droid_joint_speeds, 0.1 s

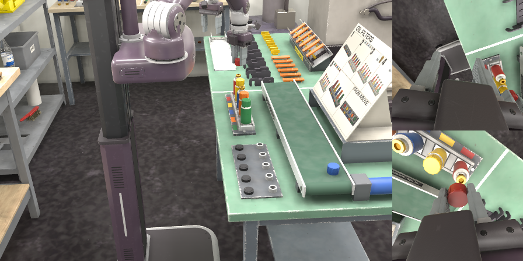R joints -58 58 19 56 0 48 -162, 339 251 1041, 0 -2 -100, -64 77 -1, 33. L joints 57 25 18 114 0 23 0, 244 477 1111, 0 0 -100, 84 -55 0, 57. Torso joints 911. Base. Camera 112 -1519 1683, 2 88 -47, 100 -4 -4

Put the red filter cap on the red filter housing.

[0.00, 0.02, -0.01, -0.03, 0.00, 0.02, 0.00, 1.00, 0.00, 0.00, 0.00, 0.00, 0.00, 0.00, 0.00, 0.40, 0.000, 0.000, 0.000, 0.00]
